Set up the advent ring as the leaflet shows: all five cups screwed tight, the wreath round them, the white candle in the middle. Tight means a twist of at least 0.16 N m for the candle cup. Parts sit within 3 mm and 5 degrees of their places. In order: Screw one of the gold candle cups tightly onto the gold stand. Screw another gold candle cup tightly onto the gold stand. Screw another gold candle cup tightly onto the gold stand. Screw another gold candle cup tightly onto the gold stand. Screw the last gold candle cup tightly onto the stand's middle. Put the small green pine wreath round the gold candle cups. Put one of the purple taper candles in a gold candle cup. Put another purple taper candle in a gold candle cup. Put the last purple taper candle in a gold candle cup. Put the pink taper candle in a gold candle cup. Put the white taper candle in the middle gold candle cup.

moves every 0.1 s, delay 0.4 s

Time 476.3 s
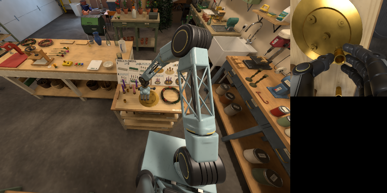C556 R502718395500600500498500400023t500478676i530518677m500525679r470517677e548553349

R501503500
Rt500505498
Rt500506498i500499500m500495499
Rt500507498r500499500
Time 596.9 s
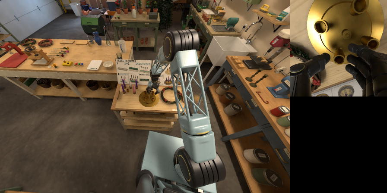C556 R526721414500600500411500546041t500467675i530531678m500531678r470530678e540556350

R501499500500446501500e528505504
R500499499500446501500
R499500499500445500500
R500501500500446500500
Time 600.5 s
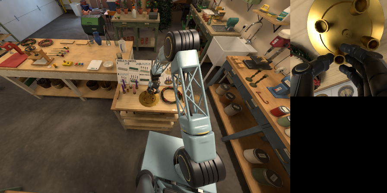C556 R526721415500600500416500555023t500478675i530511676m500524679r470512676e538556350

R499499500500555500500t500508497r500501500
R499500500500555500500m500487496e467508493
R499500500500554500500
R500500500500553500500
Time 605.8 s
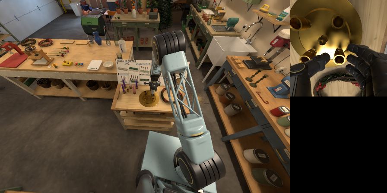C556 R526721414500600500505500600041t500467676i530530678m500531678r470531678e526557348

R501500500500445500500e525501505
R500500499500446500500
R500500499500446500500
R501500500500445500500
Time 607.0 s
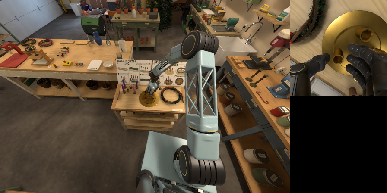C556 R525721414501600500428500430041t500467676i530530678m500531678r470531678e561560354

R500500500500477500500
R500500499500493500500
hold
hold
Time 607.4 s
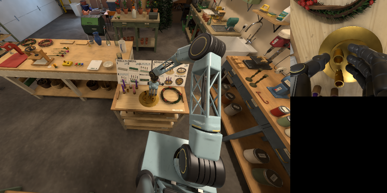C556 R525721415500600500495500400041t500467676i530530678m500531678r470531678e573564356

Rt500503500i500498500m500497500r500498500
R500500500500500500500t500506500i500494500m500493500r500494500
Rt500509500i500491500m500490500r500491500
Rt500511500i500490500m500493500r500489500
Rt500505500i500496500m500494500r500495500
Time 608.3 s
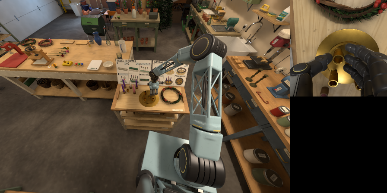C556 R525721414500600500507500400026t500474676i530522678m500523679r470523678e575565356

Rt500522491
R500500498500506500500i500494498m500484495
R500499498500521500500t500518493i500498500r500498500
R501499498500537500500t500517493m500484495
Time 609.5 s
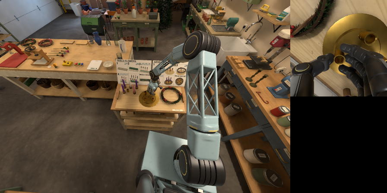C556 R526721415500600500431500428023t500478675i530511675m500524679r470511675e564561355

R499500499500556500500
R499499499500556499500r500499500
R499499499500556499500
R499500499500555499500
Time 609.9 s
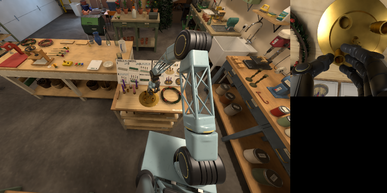C556 R526721415500600500400500500023t500478675i530513675m500524679r470513676e553558353

R499500500500555500500t500510496r500501500
R498500500500555500500t500509497i500501500m500487496
R499500500500555499500m500486496e466503493
R499500500500555499500
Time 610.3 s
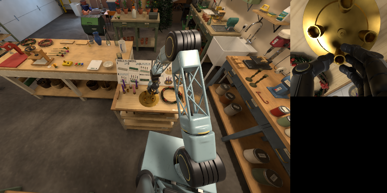C556 R526721414500600500431500572023t500478675i530513676m500524679r470513676e541557351

R499500501500555499500
R500500501500555500500
R500500501500555500500
R500500500500555500500
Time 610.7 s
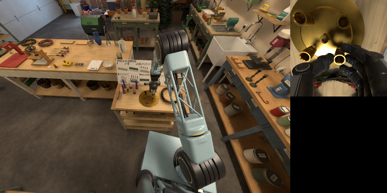C556 R525721414500600500513500599023t500478676i530513676m500524679r470514676e529557348

R501500500500553499500
R501500500500552499500e469512492
R501500500500551500500
R501501500500551500500
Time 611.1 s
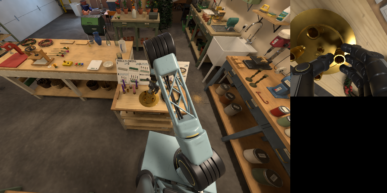C556 R525721414500600500581501559023t500478676i530514676m500524679r470514676e517559346

R501501499500550500500
R501501499500550499500
R501501499500549499500
R501501499500548500500e476516493
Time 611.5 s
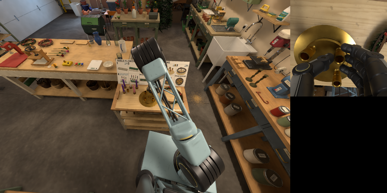C556 R525721414499600500599501488023t500478676i530514676m500524679r470514676e506563343

R501501499500548500500
R501501499499547500500e470524491
R501501498499546500500e462533488
R501501498500545500500e465532487
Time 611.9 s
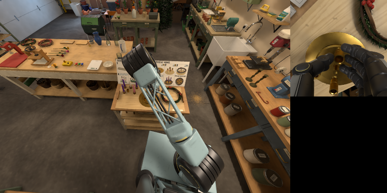C556 R525721415500600500567500425023t500478676i530514676m500523679r470514676e496569340

R500501498500544499500
R501501499500534500500
R500501499500517500500
hold
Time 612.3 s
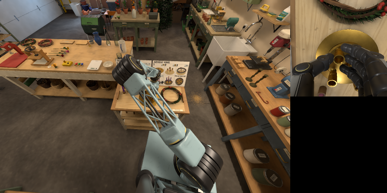C556 R525722415500600500505500400022t500478676i530514676m500523679r470514676e484578336

hold
Rt500507497m500491497
Rt500502499m500497499
Rt500499500m500501500
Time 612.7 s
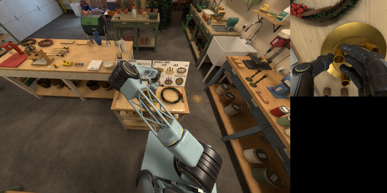C556 R525721415500600500466500406022t500477676i530514676m500523679r470514676e478584334

R500500498500496500500i500501500r500501500
R500500499500483500500i500502500m500501500r500502500e502498501
R500501499500468500500t500499500m500501500
R500501499499458500500t500498500i500504500m500503500r500504500e528473511
R500500499500454500500t500494500i500510501m500506500r500509501e540463514
R501498501500452500500t500492499i500513501m500507499r500513501
R500498500500452500500t500493499i500512501m500504499r500511502
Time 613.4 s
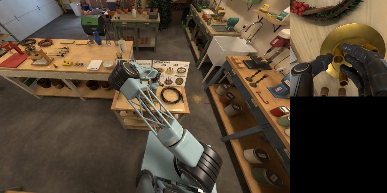C556 R525721415500600500475500403026t500475676i530514676m500524679r470514676e478584334

R498499500500452500500t500497499i500507501r500508501
R501500500500452501500r500504501
R502499499500452501500i500502501
R501499500500451500500t500501500
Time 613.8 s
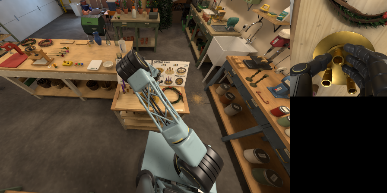C556 R525722414500600500538500407036t500470676i530523677m500529679r470522676e489573338

R499500500500451500500i500501500
R500500500500450500500
R501500500500448500500
R500499499500447500500e525490507
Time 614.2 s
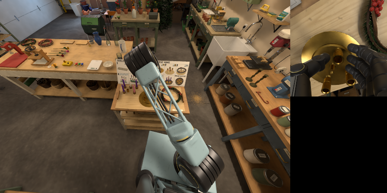C556 R525722414500600500589500454041t500467675i530530678m500531678r470530678e499567341

R500500499499446501500
R500500500499445501500
R501499501500445501500
R500499500500445500500
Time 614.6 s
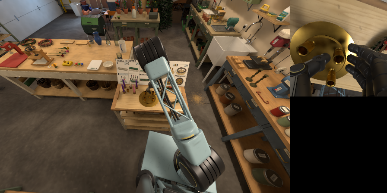C556 R526722414500600500599500515040t500467675i530530678m500531678r470530678e510562344

R500499499500445500500
R500500500500445500500
R501499500500445501500e527498506
R501499500500445501500
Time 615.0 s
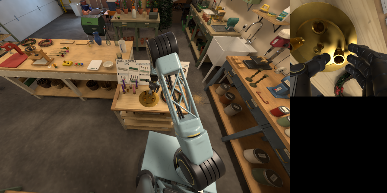C556 R525722414500600499558500581040t500468675i530531678m500531678r470530678e521559347

R500500500500446500500
R500500500500446500500
R500500500499446500500
R500500500500461500500
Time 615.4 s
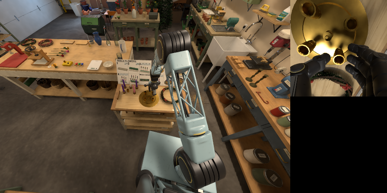C556 R526722414501600500482500598040t500468675i530531678m500531678r470530678e533557349

R500500500500482500500
hold
hold
Ri500499500m500499500
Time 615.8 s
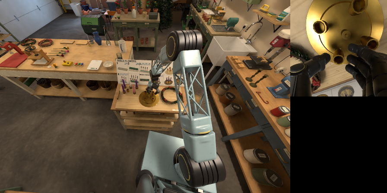C556 R525721414500600500412500547040t500468675i530531678m500531678r470530678e544557351

Rt500503500i500496500m500496500r500496500
Rt500506500i500492500m500492500r500493500
Rt500510500i500490500m500490500r500490500
Rt500511501i500489500m500488500r500489500
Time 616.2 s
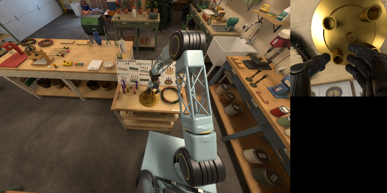C556 R525721415501600500405500532040t500468675i530531678m500531678r470530678e546557352

Rt500511501i500495500m500495500r500490500
Rt500498500i500495500m500500499r500495500
R501501500500510500500t500503499i500499500m500496499r500501500
R501501499500524500500t500512495i500495498m500489497r500497498
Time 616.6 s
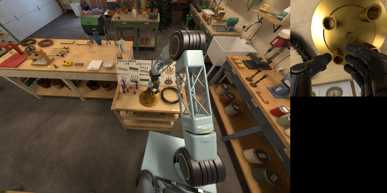C556 R525721414500600500406500533029t500472675i530524678m500524678r470524678e546557352

R501500499500538500500t500522491i500491496m500485495r500492496
R501500498500549500500t500526488i500488495m500482493r500489495
R500500498500554500500t500524489m500481493r500492497
R499499499500556500500m500478493r500495499
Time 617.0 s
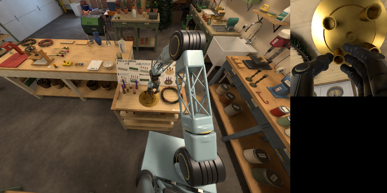C556 R525721414500600500407500537025t500475676i530517678m500523679r470516678e545557352

R499499500500556500500t500520491i500498500m500477493
R499500501500555499500r500499500
R499500501499555499500t500519492i500500501
R499500501499556500500t500518492i500501500r500501500e467507493
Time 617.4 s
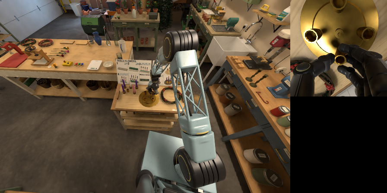C556 R526722414500600500449500586021t500481675i530507674m500525679r470507673e537556350

R500500501500556500500t500517493r500501501
R500500501500555499500t500517493i500501500m500478493r500502501
R501500501499554499500t500516493i500501501
R501500501499554500500i500501501m500479494
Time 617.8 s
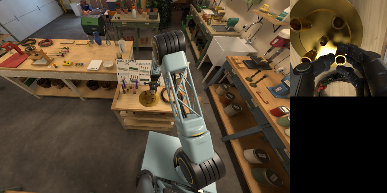C556 R525722414500600500527500596021t500481675i530505674m500526679r470505673e525558347

R501500500500553500500
R501500500500551500500
R501500500500550500500t500516493
R501500501500550500500t500516494i500501500
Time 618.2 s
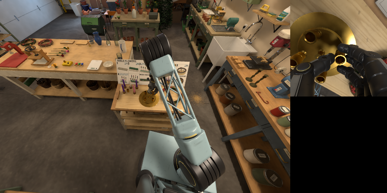C556 R525722414500600500588500548021t500480675i530506674m500525679r470507674e512561344

R503500503500548500500
R504500504500543500500e480513495
R503500501500536500500t500514494r500501500
R502500500500529499500t500513495
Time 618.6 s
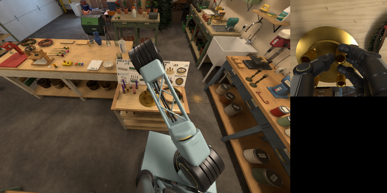C556 R524722414500600500597500476022t500480675i530507674m500526680r470507674e502565342

R503501500500523500500
R504501500500513500500
R504500500500505500500m500480493r500501501
hold
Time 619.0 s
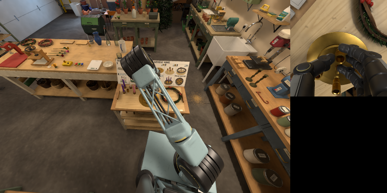C556 R524722415499600500565500424022t500480675i530508674m500526680r470507674e494570340

hold
Rt500509497m500486496
Rt500503499m500496499
R504500500500499499500t500499500m500501500
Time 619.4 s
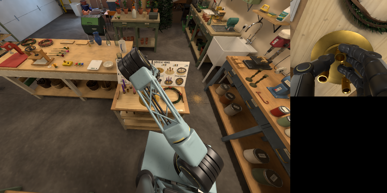C556 R524722415499600500547500412021t500480675i530508674m500525680r470508675e491572339

R504499500500498499500i500501500r500501500
R504492500500494500500i500502500m500501500
R503483499500488500500t500500499r500502499
R499469499500478500500t500498499i500504500m500502499r500504499
R492459500499468499500t500493499i500512501m500504498r500512501
R480456503499461496500t500489501i500517503m500506499r500516503e498474479
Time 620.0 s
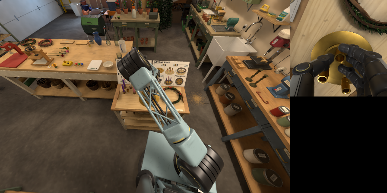C556 R524721415500600500549500413026t500478676i530508674m500527680r470509675e491572338

R469460506499457494500t500491501i500516503m500504499r500516503e488482476
R454470508500457492500i500511502m500501499
R445478511502458490500i500506501m500499499r500506501
R441486511504460490500
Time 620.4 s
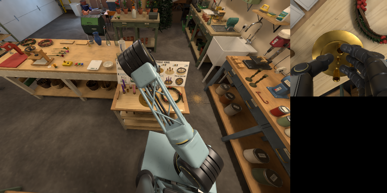C556 R523708415501600500576499435032t500475675i530515675m500530679r470516675e494563335

R441488510505462491500m500499500
R444489509506464492500
R445489510507465493500i500501500
R446490509508466494500
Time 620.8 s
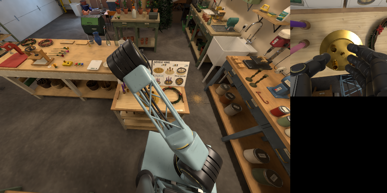C556 R504696419512599505599489491041t500468676i530529678m500532678r470529678e487557325

R447491508509466495500
R451494507509466497500
R456499507509467498500
R464509507508467500500
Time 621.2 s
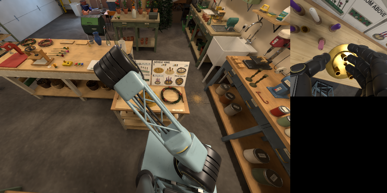C556 R480691424516596521589476540040t500468676i530530678m500531678r470530678e479557316

R471521505506466501500
R482531504504468501500e528501532
R491535503502472502500e530506537
R497531500501479502500e530506535
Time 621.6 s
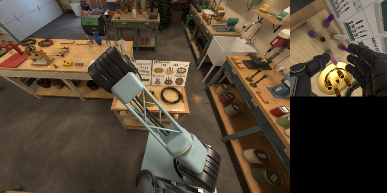C556 R460690428507592538559465573040t500468676i530530678m500531678r470530678e477556312

R501522500500487502500e528504529
R502511499500494502500e519502518
R502504500500498501500e511500509
Re505499504
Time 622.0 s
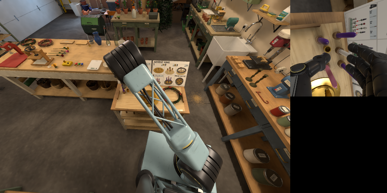C556 R452702430489590542523461589040t500468676i530530678m500531678r470530678e486556322

hold
hold
hold
R500503499
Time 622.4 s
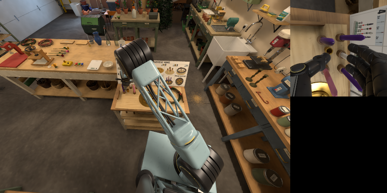C556 R452706430485590541515461591040t500468676i530530678m500531678r470530678e492558330

R500508499
R500516500
R499523501
R500528500
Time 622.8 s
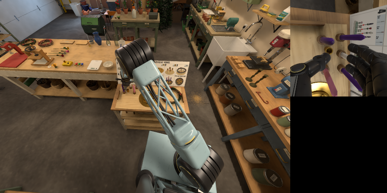C556 R452707430484590541516461591040t500468676i530530678m500531678r470530678e493558330

R501530500
R501530499
R500528500
R500523500
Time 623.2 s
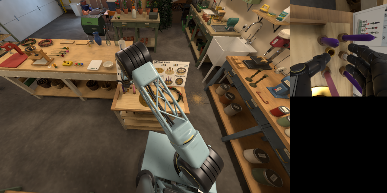C556 R452714430484590541516461591040t500468676i530530678m500531678r470530678e492562332

R501516500
R500507500
R500502499
hold
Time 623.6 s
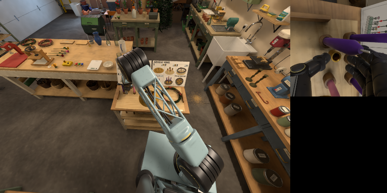C556 R452726430485590541516462591040t500468676i530530678m500531678r470530678e490570337

hold
Rt500502500i500499500m500498500r500499500
Rt500506500i500495500m500495500r500495500
Rt500509500i500492500m500491500r500492500
